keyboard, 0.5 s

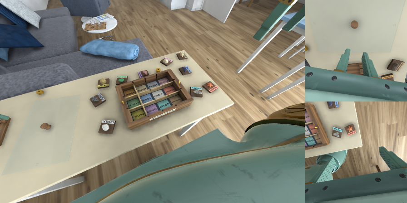R 338 141 311, 0 100 0, 92 0 40, 110. L -495 315 103, 0 100 0, -1 0 -100, 30. Base. Camera 1226, 0 86 50, 100 0 0

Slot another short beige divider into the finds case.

L> a103 f2 s33 q55
